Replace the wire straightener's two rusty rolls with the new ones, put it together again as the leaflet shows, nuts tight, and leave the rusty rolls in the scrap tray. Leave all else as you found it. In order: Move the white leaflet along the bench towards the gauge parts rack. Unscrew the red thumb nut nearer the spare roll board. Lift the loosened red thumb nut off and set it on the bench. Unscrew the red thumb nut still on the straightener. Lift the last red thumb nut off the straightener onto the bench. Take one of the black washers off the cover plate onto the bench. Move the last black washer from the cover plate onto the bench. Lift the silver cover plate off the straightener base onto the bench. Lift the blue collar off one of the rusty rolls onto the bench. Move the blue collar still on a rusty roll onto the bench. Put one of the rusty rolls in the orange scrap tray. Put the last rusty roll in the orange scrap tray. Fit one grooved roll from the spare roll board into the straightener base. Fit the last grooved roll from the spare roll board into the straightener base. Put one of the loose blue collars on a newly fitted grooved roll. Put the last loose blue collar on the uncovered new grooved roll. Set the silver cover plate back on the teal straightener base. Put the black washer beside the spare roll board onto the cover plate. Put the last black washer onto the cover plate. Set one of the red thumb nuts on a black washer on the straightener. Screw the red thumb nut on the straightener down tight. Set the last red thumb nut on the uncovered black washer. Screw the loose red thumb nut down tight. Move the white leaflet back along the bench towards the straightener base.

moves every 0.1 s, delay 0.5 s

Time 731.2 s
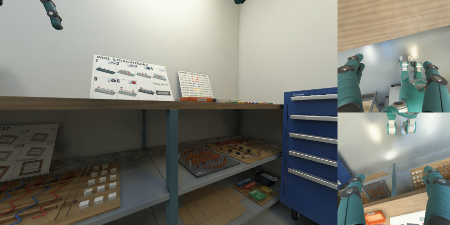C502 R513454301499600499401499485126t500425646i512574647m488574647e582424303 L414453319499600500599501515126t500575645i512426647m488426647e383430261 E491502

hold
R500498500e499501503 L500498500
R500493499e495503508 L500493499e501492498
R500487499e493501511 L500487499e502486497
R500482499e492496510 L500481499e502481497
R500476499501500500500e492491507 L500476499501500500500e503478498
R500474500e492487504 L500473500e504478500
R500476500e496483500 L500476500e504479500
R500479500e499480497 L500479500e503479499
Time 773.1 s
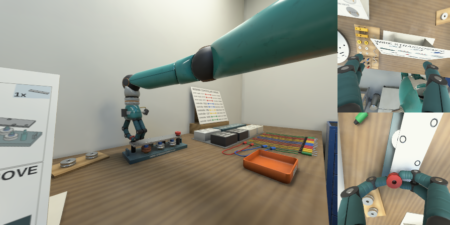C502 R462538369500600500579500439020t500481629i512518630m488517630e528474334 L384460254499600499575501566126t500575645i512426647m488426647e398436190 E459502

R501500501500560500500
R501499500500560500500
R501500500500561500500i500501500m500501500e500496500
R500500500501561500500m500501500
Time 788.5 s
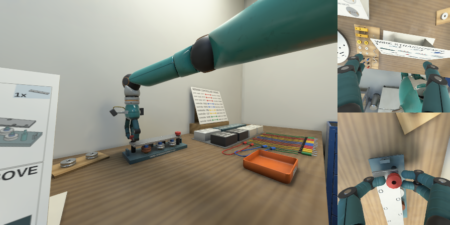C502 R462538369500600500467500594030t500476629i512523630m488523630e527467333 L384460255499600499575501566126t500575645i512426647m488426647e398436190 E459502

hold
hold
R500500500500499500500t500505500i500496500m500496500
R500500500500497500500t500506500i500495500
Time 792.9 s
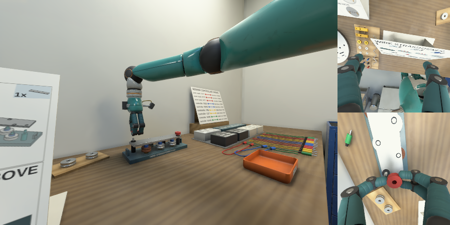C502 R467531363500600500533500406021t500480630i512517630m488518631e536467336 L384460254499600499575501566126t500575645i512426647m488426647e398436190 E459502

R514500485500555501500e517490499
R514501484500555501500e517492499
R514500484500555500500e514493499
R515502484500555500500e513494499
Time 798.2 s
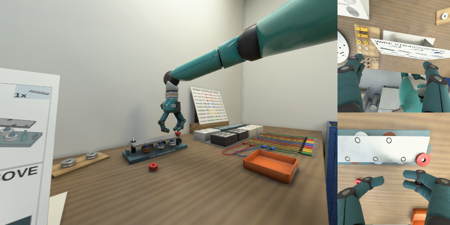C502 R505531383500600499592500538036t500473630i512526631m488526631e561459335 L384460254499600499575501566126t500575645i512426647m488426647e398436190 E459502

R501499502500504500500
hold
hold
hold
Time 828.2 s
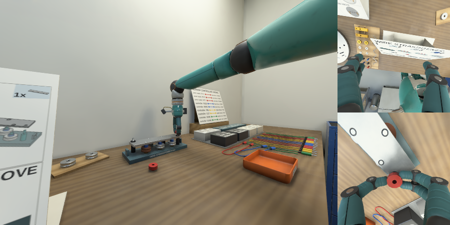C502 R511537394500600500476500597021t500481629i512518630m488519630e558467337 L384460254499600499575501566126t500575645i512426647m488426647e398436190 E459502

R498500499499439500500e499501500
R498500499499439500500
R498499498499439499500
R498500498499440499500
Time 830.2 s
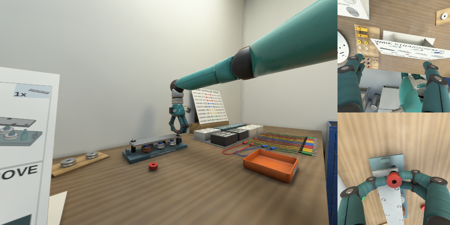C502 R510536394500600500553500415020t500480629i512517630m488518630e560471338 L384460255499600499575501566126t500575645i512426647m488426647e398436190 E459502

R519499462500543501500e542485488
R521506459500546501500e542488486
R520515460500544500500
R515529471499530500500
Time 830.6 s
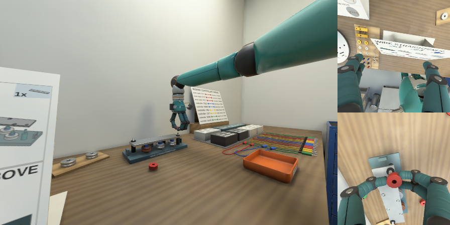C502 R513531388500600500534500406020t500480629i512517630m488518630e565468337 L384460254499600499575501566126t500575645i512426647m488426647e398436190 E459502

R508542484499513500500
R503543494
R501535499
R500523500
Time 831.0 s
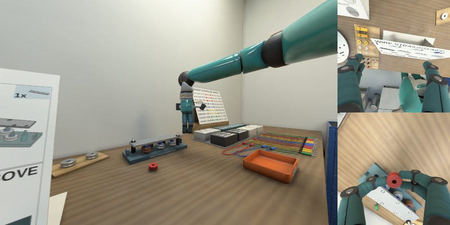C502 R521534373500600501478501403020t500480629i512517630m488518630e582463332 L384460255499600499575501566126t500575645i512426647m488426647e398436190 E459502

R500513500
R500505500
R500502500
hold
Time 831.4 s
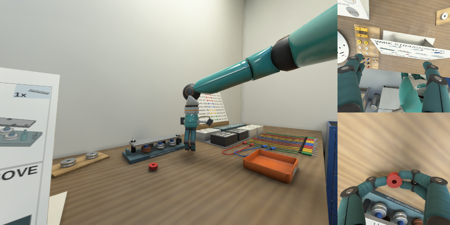C502 R523552369500600500467500406020t500480629i512517630m488518630e584468332 L384460255499600499575501566126t500575645i512426647m488426647e398436190 E459502

hold
Rt500506497i500496499m500496499
Rt500503499i500498500m500498500
Rt500499500i500501500m500501500
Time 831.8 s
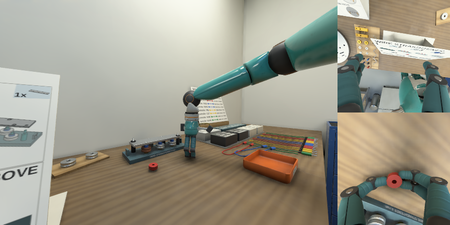C502 R523554369500600500467500406020t500480629i512517630m488518630e583469333 L384460254499600499575501566126t500575645i512426647m488426647e398436190 E459502

Rt500498500i500502499m500502499
R500499500t500497500i500503499m500503499
Rt500496500i500504500m500504500
Rt500494500i500506500m500506500
Rt500496500
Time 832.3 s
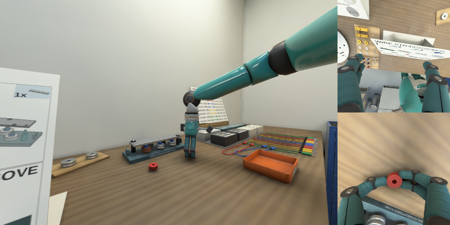C502 R523554369500600500467500406021t500480629i512518631m488519631e583469333 L384460254499600499575501566126t500575645i512426647m488426647e398436190 E459502

Rm500503500
Rm500501501
Rt500500501
R500499500
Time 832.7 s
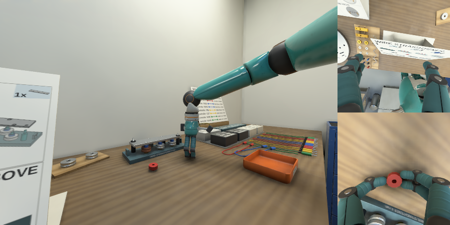C502 R523554369500600500467500406029t500476629i512522630m488522630e583469333 L384460254499600499575501566126t500575645i512426647m488426647e398436190 E459502

R500497500
R500485500
R499470501
R497460506500502500500e500485497
R494457512500505500500
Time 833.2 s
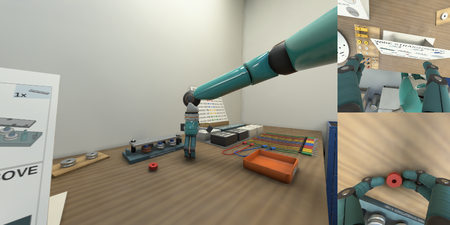C502 R523554369500600500467500406036t500473630i512526630m488526631e583469332 L384460254499600499575501566126t500575645i512426647m488426647e398436190 E459502

R487467526500521500500
R480484538500541500500
R478495543500549500500
R479499541501547500500
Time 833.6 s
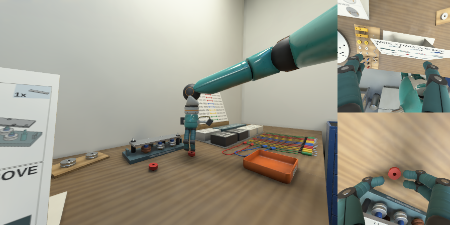C502 R522540371499600500465500406036t500473630i512526630m488526631e584465331 L384460254499600499575501566126t500575645i512426647m488426647e398436190 E459502

R484500531501536500500e463505507
R490500519501523500500
R495499510501511500500
hold
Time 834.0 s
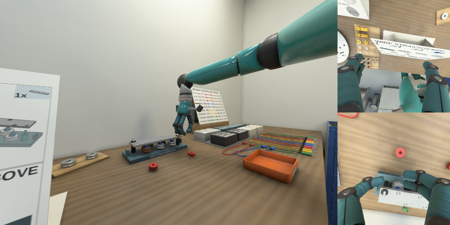C502 R515534384499600499425499434036t500473630i512526630m488526631e572466335 L384460255499600499575501566126t500575645i512426647m488426647e398436190 E459502

R501501501501501500500
hold
R500500500
hold
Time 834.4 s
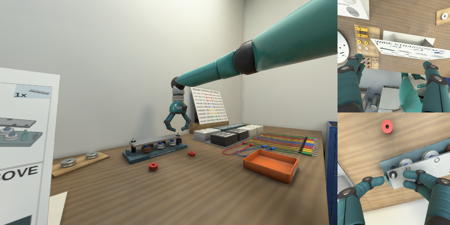C502 R510533394499600500406499467036t500473630i512526630m488526631e560468338 L384460254499600499575501566126t500575645i512426647m488426647e398436190 E459502

hold
R500505501t500503500i500498501m500497500
R500510502t500505500i500495501m500495500
R500514502t500505500i500495500m500495500
R500514501t500499500i500499500m500499500
R500511500t500501499i500498499m500498499
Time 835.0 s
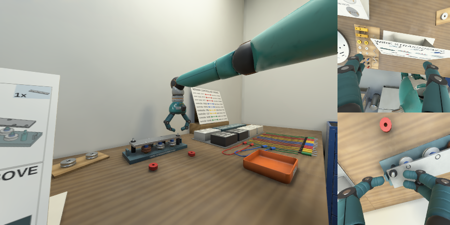C502 R510534394499600501405499468036t500473630i512526630m488526631e560468338 L384460254499600499575501566126t500575645i512426647m488426647e398436190 E459502

R500507500t500501500i500499500m500498500
Rt500501499i500498499m500498499
Rt500504498i500495499m500496499
Rt500507497i500493498m500494498
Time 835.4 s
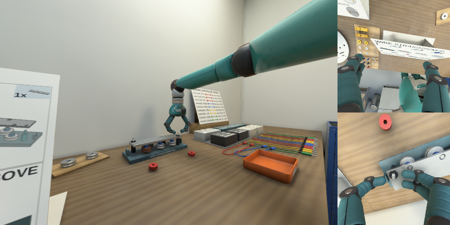C502 R510538394499600500405499468027t500477630i512521631m488522631e559470338 L384460254499600499575501566126t500575645i512426647m488426647e398436190 E459502

Rm500494498
Rt500501502i500499502m500498502
Rt500501502i500498502m500498502
Rt500502502i500498502m500497502
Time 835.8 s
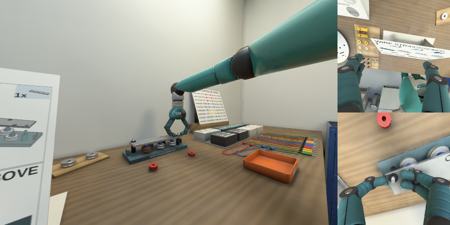C502 R510540395499600501405499468025t500478629i512520630m488520630e559471338 L384460254499600499575501566126t500575645i512426647m488426647e398436190 E459502

Rt500504501i500496501m500496501
R500502500t500499501i500499501m500496501
Ri500501500m500495500
Rm500495500
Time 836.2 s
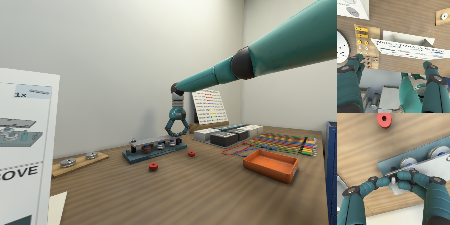C502 R510540395499600501405499468014t500483628i512514629m488515629e559471338 L384460254499600499575501566126t500575645i512426647m488426647e398436190 E459502

Rm500495500
Rm500495500
Rt500502499i500499500m500500499
Rt500504499i500498500m500499499
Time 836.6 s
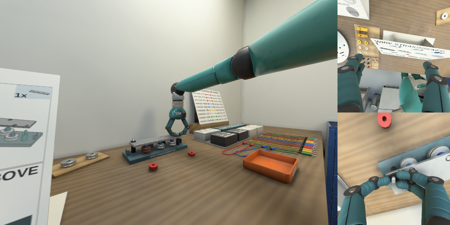C502 R510540395499600501405499468011t500484629i512513630m488511631e559471338 L384460254499600499575501566126t500575645i512426647m488426647e398436190 E459502

hold
Ri500497499
hold
hold
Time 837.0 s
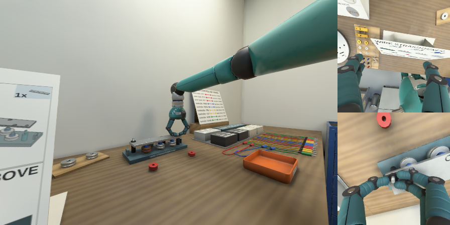C502 R510540395499600501405499468010t500483629i512514630m488507631e559471338 L384460254499600499575501566126t500575645i512426647m488426647e398436190 E459502

R500495500
R500487500
R500478499
R499474497500503500500i500497499
R497481488500519500500
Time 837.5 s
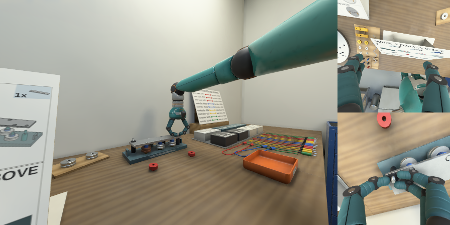C502 R510540395499600501405499468010t500484629i512514630m488507630e559471338 L384460254499600499575501566126t500575645i512426647m488426647e398436190 E459502

R495491480500536500500e512487496
R495498475500546500500e513488496
R495500473500550500500i500496499m500498499e513490496
R495501472500553500500t500504498i500496498e512491496
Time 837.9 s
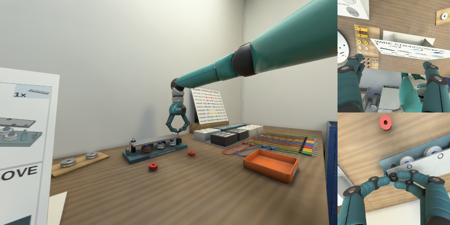C502 R510532394499600501405499469009t500484630i512514630m488507630e560468338 L384460254499600499575501566126t500575645i512426647m488426647e398436190 E459502

R494501471500555500500m500497499e511492496
R494499471500555501500e511492496
R495500471500555501500e508493497
R494500472500555501500e506493497
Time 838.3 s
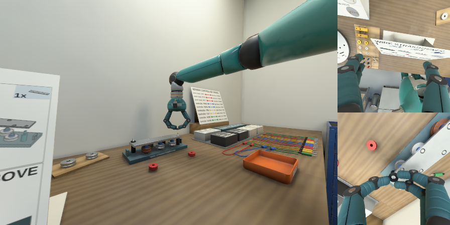C502 R508530384500600501405499530009t500484630i512514631m488507630e566463336 L384460254499600499575501566126t500575645i512426647m488426647e398436189 E459502

R494501473500553500500e504493497
R496509479500539500500
R498520488500522500500
R499536495499509500500m500498499
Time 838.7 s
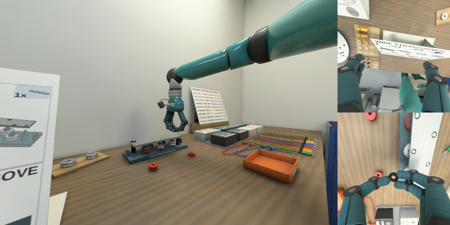C502 R506530370500600501466499594009t500484630i512514631m488507631e570459334 L384460254499600499575501566126t500575645i512426647m488426647e398436190 E459502

R499546499t500503499
R500544500
R500534500
R500522500
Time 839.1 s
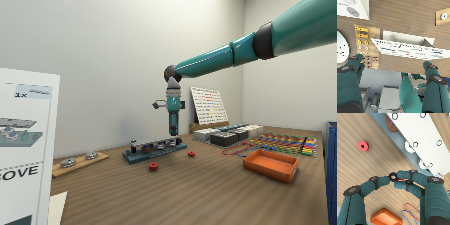C502 R504536362501600501514499599009t500484630i512514631m488507631e571459334 L384460254499600499575501566126t500575645i512426647m488426647e398436190 E459502

R500513500m500499499
R500506500
Ri500497499
Rm500498499
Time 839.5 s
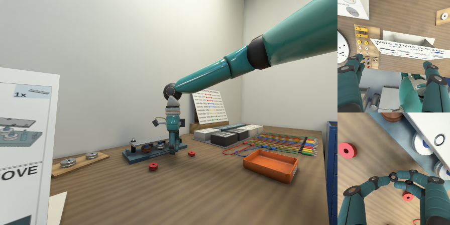C502 R504551362501600500514500599009t500484630i512514631m488507631e568466336 L384460255499600499575501566126t500575645i512426647m488426647e398436190 E459502

Rt500503499i500496498
R500500500i500495498
hold
hold
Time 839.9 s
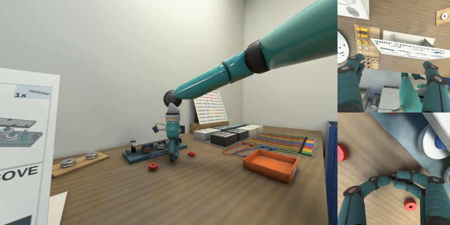C502 R504555362501600500514500599009t500485629i512514631m488508631e568467337 L384460254499600499575501566126t500575645i512426647m488426647e398436190 E459502

hold
Ri500496498
Rt500501499i500498499m500499499
R500501500t500499500i500501500m500501500
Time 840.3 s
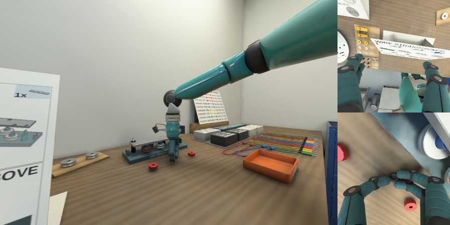C502 R504555362501600500514500599009t500485629i512514631m488508631e568467336 L384460254499600499575501566126t500575645i512426647m488426647e398436190 E459502

Rt500498500i500502500m500502500
Rt500497500i500504500m500504500
Rt500495500i500505500m500505500
Rt500495500i500506500m500511500
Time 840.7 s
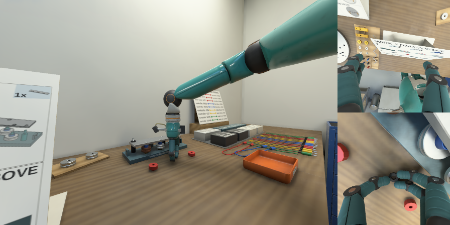C502 R504554362501600500514500599009t500485629i512514631m488508631e568467336 L384460254499600499575501566126t500575645i512426647m488426647e398436190 E459502

Rt500497500m500509500
Rt500499500
hold
hold
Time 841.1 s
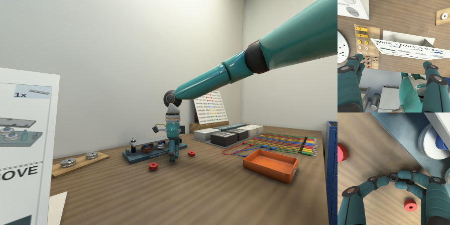C502 R504555362501600500514500599016t500481629i512517631m488511631e568467336 L384460254499600499575501566126t500575645i512426647m488426647e398436190 E459502

R500499500
R500497500
R500487500i500499500
R500475500500501500500
R491468502500506500500
